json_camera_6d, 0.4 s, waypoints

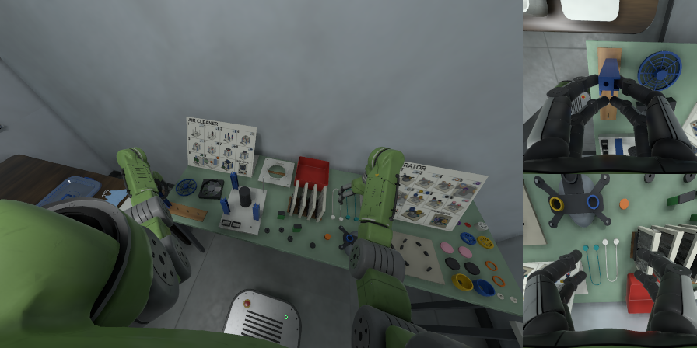R 387 115 761, 0 62 78, -96 -21 17, 78, tips 18 -47 146, 18 47 147, -18 47 147, -18 -47 147. L -481 100 871, 0 62 78, 26 -76 60, 18, tips 18 12 147, 18 -22 147, -18 -8 147, -18 8 147. Base. Head 16 52. Camera 879, 0 -62 -79
{"right": {"position": [0.387, 0.115, 0.761], "rotation": [-0.274, 0.755, -0.596, -0.962, -0.215, 0.170], "gripper": 0.078, "thumb": [0.018, -0.047, 0.146], "index": [0.018, 0.047, 0.147], "middle": [-0.018, 0.047, 0.147], "ring": [-0.018, -0.047, 0.147]}, "left": {"position": [-0.481, 0.100, 0.871], "rotation": [-0.966, -0.202, 0.160, 0.258, -0.757, 0.601], "gripper": 0.018, "thumb": [0.018, 0.012, 0.147], "index": [0.018, -0.022, 0.147], "middle": [-0.018, -0.008, 0.147], "ring": [-0.018, 0.008, 0.147]}, "base": [0.000, 0.000, 0.000], "head": [0.277, 0.901]}

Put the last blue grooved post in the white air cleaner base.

{"right": {"position": [0.387, 0.115, 0.761], "rotation": [-0.274, 0.755, -0.596, -0.962, -0.215, 0.169], "gripper": 0.078, "thumb": [0.018, -0.047, 0.146], "index": [0.018, 0.047, 0.146], "middle": [-0.018, 0.047, 0.146], "ring": [-0.018, -0.047, 0.146]}, "left": {"position": [-0.481, 0.072, 0.835], "rotation": [-0.966, -0.203, 0.159, 0.258, -0.757, 0.600], "gripper": 0.000, "thumb": [0.018, -0.010, 0.136], "index": [0.018, 0.009, 0.133], "middle": [-0.018, 0.019, 0.130], "ring": [-0.018, -0.021, 0.130]}, "base": [0.000, 0.000, 0.000], "head": [0.275, 0.901]}
